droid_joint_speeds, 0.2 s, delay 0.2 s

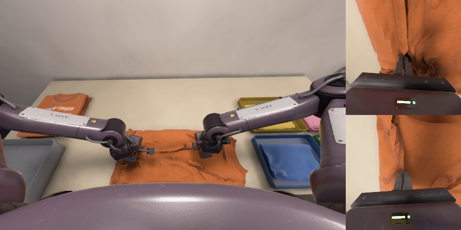R joints 90 36 -123 127 -61 -40 73, 363 -142 40, 34 0 -94, -92 -21 -33, 4. L joints 90 48 -128 131 -54 -43 62, 346 163 39, 34 0 -94, -92 21 -34, 2. Torso joints 749. Base. Head 0 55. Camera 126 -15 653, 57 1 -82, 0 -100 -1

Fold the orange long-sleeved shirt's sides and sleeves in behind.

[-0.04, -0.01, -0.02, 0.04, -0.01, -0.08, 0.05, 0.99, -0.08, 0.02, 0.03, 0.03, -0.01, -0.08, -0.01, 0.98, -0.007, 0.000, 0.000, 0.00, 0.00, 0.00]
